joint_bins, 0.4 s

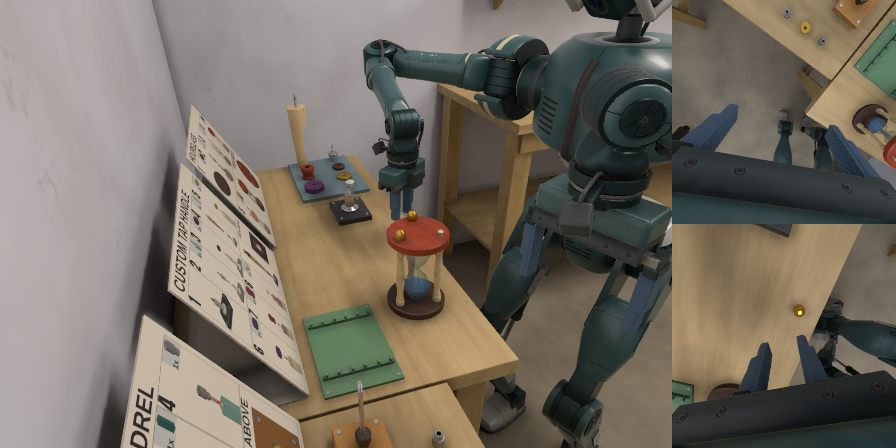R joints 104 66 -116 130 -95 76 -38, 341 -255 902, 1 0 -100, -98 -19 -1, 33. L joints 105 41 -89 82 -80 102 -138, 519 237 1080, 1 0 -100, 0 -100 0, 110. Torso joints 379. Base. Camera 946 418 1423, -46 -72 -52, -82 57 -7

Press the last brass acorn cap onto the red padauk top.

119 152 119 138 110 122 118 76 128 128 128 128 128 128 128 255 128 128 128 128
